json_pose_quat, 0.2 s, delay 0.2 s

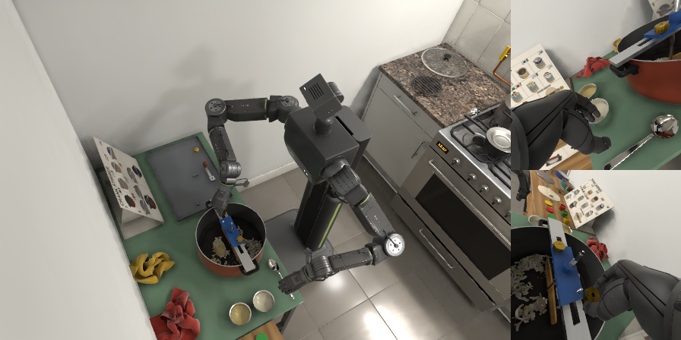R 482 -6 211, 0 0 -100, 78 63 0, 11, tips 14 23 104, 13 57 105, 5 38 53, -9 36 47, -18 35 43. L 371 357 123, 0 -24 -97, -100 0 0, 35, tips 13 -15 105, 18 -63 105, 3 -63 105, -10 -64 102, -24 -66 92. Base. Camera 820 720 1620, -33 -49 -81, -88 48 6
{"right": {"position": [0.482, -0.006, 0.211], "rotation": [0.002, 0.433, 0.901, 0.001], "gripper": 0.011, "thumb": [0.014, 0.023, 0.104], "index": [0.013, 0.057, 0.105], "middle": [0.005, 0.038, 0.053], "ring": [-0.009, 0.036, 0.047], "little": [-0.018, 0.035, 0.043]}, "left": {"position": [0.371, 0.357, 0.123], "rotation": [0.087, 0.701, -0.703, 0.084], "gripper": 0.035, "thumb": [0.013, -0.015, 0.105], "index": [0.018, -0.063, 0.105], "middle": [0.003, -0.063, 0.105], "ring": [-0.010, -0.064, 0.102], "little": [-0.024, -0.066, 0.092]}, "base": [0.000, 0.000, 0.000]}

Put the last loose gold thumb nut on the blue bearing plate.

{"right": {"position": [0.489, 0.008, 0.205], "gripper": 0.000, "thumb": [0.015, 0.035, 0.101], "index": [0.015, 0.044, 0.102], "ring": [-0.009, 0.036, 0.046], "little": [-0.018, 0.034, 0.043]}, "left": {"gripper": 0.036, "thumb": [0.013, -0.015, 0.104], "index": [0.018, -0.062, 0.105], "ring": [-0.010, -0.063, 0.102]}}
